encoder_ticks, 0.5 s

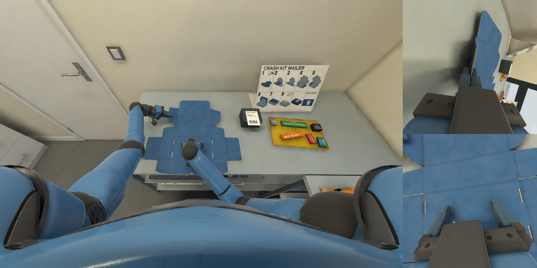R joints -45 4 103 -25 -79 42, 482 52 21, 61 1 -79, 2 -100 0, 94. L joints 16 39 45 54 -83 -17, 689 203 40, 28 -75 -60, -4 -63 77, 7. Torso joints 685. Base. Head 0 58. Camera 96 -1 747, 53 0 -85, 0 -100 0
1540,2095,3219,1763,1148,2525,94,2228,2494,2561,2658,1106,1856,7,685,0,0,2048,2048,2708

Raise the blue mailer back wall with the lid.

1545,2094,3202,1775,1161,2519,94,2232,2412,2767,2659,1077,1872,5,684,0,0,2048,2048,2708
